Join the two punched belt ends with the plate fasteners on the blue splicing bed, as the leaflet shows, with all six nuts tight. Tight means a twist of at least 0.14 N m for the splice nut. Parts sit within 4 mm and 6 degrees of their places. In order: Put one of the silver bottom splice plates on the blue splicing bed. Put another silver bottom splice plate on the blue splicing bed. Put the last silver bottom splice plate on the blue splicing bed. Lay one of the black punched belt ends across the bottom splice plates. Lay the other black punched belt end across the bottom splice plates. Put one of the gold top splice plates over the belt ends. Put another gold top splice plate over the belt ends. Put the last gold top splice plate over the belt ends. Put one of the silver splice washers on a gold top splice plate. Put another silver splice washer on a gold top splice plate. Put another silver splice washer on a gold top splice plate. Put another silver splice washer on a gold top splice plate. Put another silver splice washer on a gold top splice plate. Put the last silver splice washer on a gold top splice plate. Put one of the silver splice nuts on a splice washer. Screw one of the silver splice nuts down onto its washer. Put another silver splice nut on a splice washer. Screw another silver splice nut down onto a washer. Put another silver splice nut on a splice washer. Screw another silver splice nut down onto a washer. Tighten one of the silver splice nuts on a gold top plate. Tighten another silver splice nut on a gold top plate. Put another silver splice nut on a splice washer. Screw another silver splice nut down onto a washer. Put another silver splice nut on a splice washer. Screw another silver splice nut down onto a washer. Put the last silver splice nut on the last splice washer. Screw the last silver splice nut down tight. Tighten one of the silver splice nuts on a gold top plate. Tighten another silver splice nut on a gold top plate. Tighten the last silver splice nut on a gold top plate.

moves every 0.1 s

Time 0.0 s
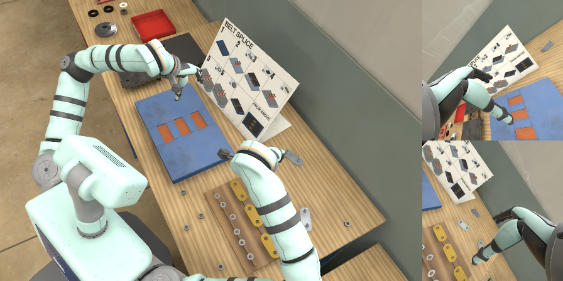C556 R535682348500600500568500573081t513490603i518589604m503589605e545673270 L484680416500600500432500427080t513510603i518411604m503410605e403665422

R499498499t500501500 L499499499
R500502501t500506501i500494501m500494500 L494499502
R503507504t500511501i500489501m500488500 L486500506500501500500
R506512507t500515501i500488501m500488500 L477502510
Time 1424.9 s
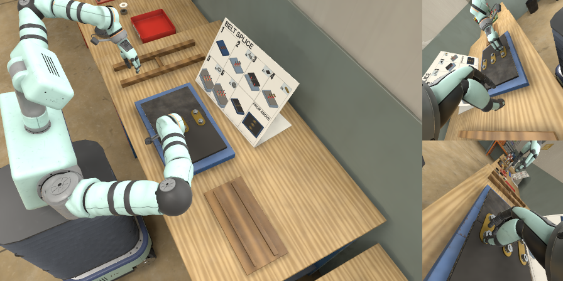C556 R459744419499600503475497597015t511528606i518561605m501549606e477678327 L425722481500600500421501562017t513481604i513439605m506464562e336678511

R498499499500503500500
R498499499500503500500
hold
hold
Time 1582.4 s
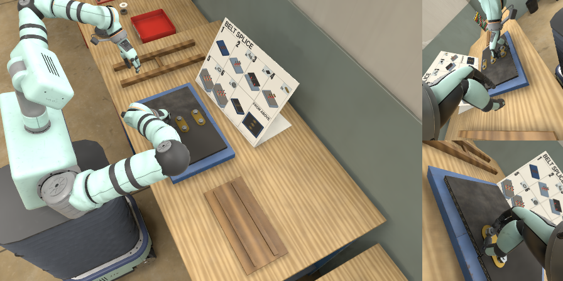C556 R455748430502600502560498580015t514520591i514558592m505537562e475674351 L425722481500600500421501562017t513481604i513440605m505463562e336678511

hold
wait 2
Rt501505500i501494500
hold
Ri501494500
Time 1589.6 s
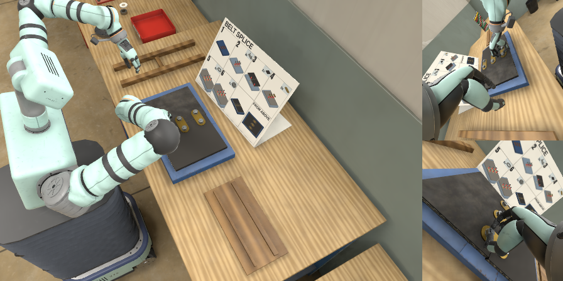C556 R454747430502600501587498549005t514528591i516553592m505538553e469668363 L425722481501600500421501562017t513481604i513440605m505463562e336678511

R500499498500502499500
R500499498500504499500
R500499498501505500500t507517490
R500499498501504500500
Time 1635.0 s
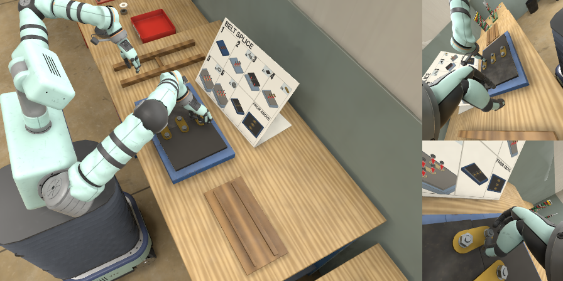C556 R491746436502600499590497457016t513520590i514559591m506536562e460668379 L425722481500600500421501562017t513481604i513440605m505463562e336678511

R498492501500486500500
R497494502501484500500
R497497503501483500500
R497498504500483500500
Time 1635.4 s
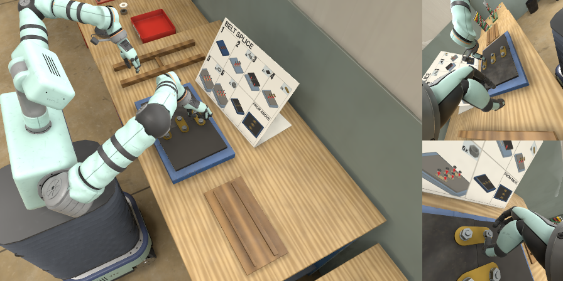C556 R490744437503600500597497477016t513520590i514559591m506536562e463667374 L425722481501600500421501562017t513481604i513440605m505463562e336678511

R497498505500483500500
R496499505500483500500
R496499504500483500500
R496498504501483500500
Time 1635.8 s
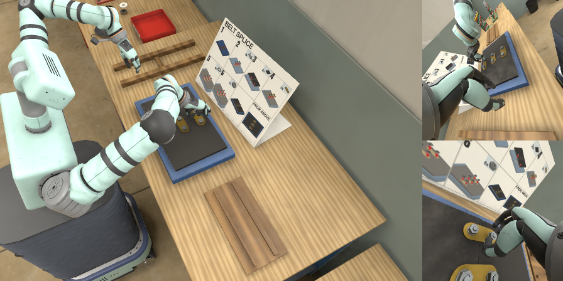C556 R488744440503600500600497506016t513520590i514559591m506536562e466668370 L425722481500600500421501562017t513481604i513440605m505463562e336678511

R496498504501483500500e507504490
R497499504500483500500e507505491
R497499505500483501500e508508491
R496498505501482501500
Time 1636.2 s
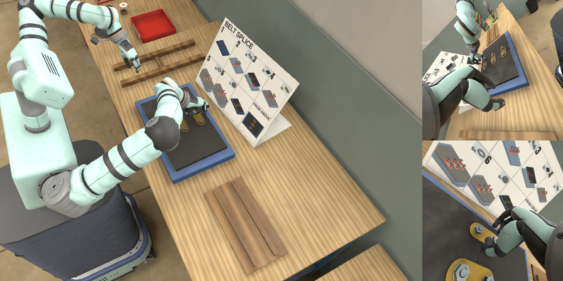C556 R487744443503600500595497532016t513520590i514559591m506536562e469669366 L425722481501600500421501562017t513481604i513440605m505463562e336677511

R497500504501483500500
R497498505501483500500
R497500505500484500500
R497502504500486500500
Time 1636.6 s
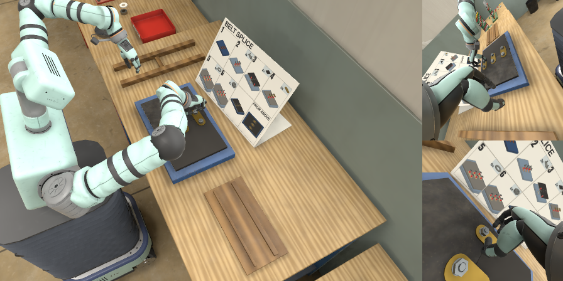C556 R486744445502600501584497553016t513520590i514559591m506536562e472673362 L425722481500600500421501562017t513481604i513440605m505463562e336678511

R498504502501489500500
R498504501501493500500
R498505499
hold
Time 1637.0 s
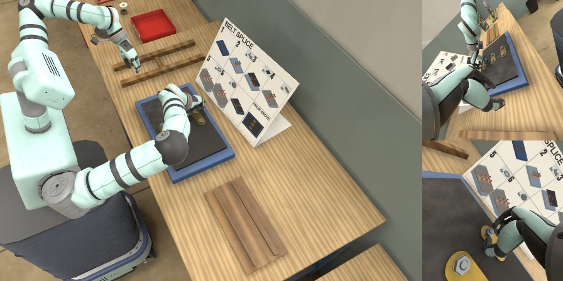C556 R485747446502600502576497565016t513520590i514559591m506536562e474676360 L425722481500600500421501562017t513481604i513440605m505463562e336678511

R499500499
hold
hold
hold
R501499499
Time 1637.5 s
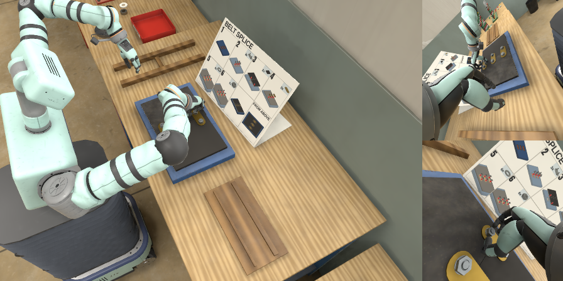C556 R485747446502600502576497565016t513520590i514559591m506536562e474676360 L425722481500600500421501562017t513481604i513440605m505463562e336678511

R502499499
R501500499
hold
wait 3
Rt501505500i500495500
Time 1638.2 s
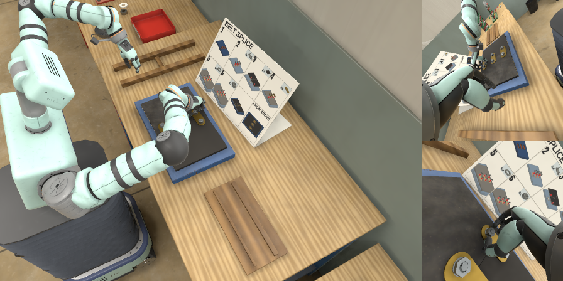C556 R486748447502600502576497565016t513520590i514559591m506536562e474677360 L425722481500600500421501562017t513481604i513440605m505463562e336678511

hold
Ri501495500
Ri501495500
Ri500495500
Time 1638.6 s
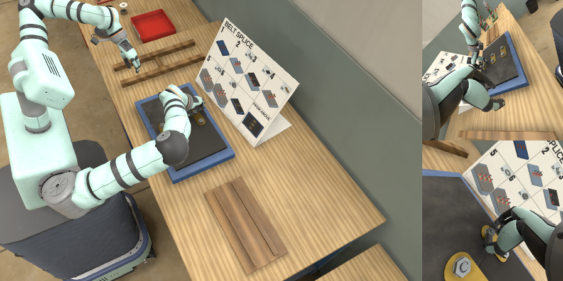C556 R486748447502600502576497565008t514525590i515553592m506536562e474677360 L425722481500600500421501562017t513481604i513440605m505463562e336678511

Rt500501500i499500500
Rt500502500i500501500
Rt500503500
Rt500502500
Rt500504498i501493497m500500499
Rt501511494i502487493m500500497
Rt502516491i503483490
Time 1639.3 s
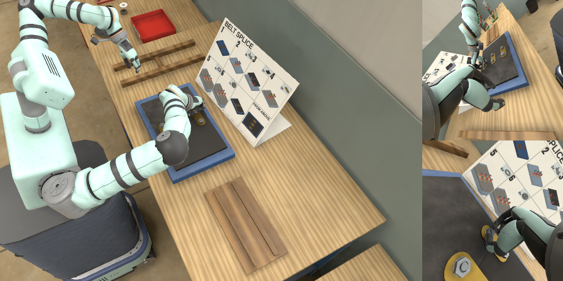C556 R486748447502600502576497565005t514527590i515553591m506536562e474677360 L425722481500600500421501562017t513481604i513440605m505463562e336678511

Rm500500497
Rm500500497
hold
R499499499500501500500m500500497
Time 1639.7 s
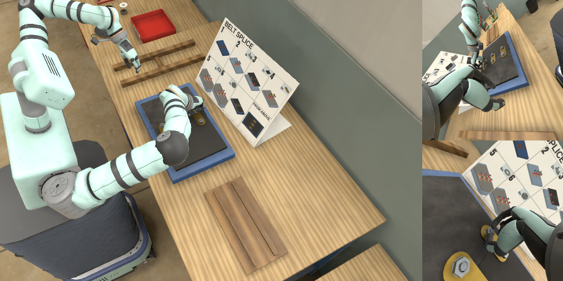C556 R486747446502600502576497565005t515527590i517552591m506536557e474677360 L425722481500600500421501562017t513481604i513440605m505463562e336678511

R499498499500503500500
R499498499500505500500
R499499499500506500500m500500498
R499499499500506500500
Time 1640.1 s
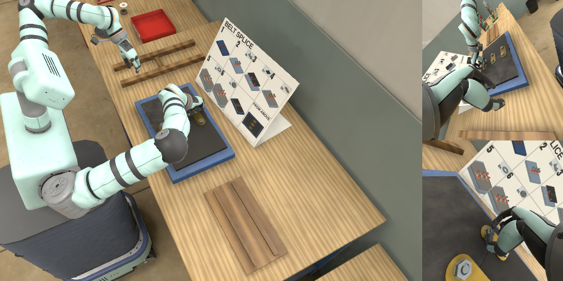C556 R486747446502600502580497559005t514527590i517552591m506536555e473676362 L425722481500600500421501562017t513481604i513440605m505463562e336678511

R499499499500506500500
R499499499500506500500t503516491m500501499
R499499499500506500500
R499499499500506500500
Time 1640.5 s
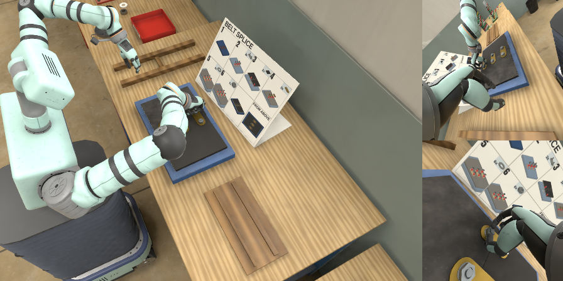C556 R486747446502600501586498552005t514527590i517552591m506537553e472675364 L425722481500600500421501562017t513481604i513440605m505463562e336678511

R499499499500506500500
R499499499500506500500
R499499499500506500500
R499499499500505500500
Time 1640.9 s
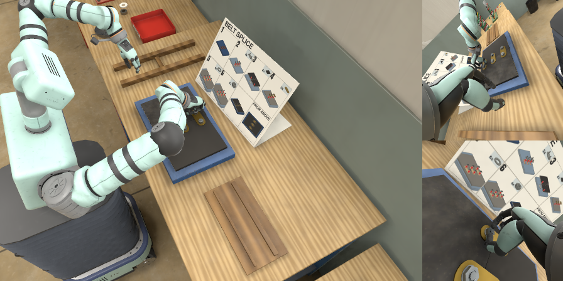C556 R486747446502600501590498544005t514527590i517552591m506537553e471675366 L425722481500600500421501562017t513481604i513440605m505463562e336678511

hold
hold
R499499499500502500500
R498499499500504500500
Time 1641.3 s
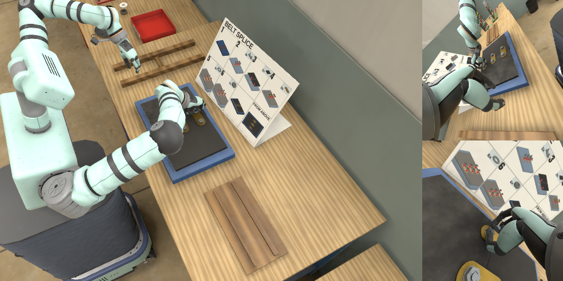C556 R486747446502600501591498541005t514527590i517552591m506537553e470674367 L425722481500600500421501562017t513481604i513440605m505463562e336678511

R498499499500504500500
R499498499500504500500
R499498499500504500500
R499498499500504500500t504516490
